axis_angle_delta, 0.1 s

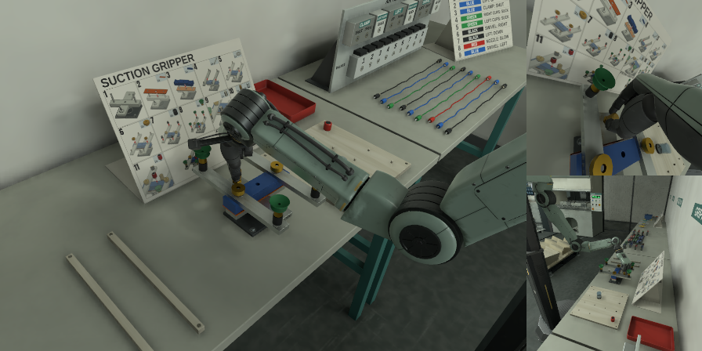R 366 -573 77, -10 -2 -99, -18 -98 4, 3, tips 20 40 148, 23 71 150, 8 54 76, -13 51 68. Base. Camera 611 143 669, -32 -71 -62, -93 36 6

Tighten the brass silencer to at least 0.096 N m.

position: -0.4 0.0 0.0; rotation: 0.01 0.06 -1.00 13.5; gripper: 0.0; thumb: 0.7 1.9 -0.6; index: 0.2 -1.9 -0.7; middle: 0.0 0.0 0.0; ring: 0.0 0.0 0.0
base: 0.0 0.0 0.0
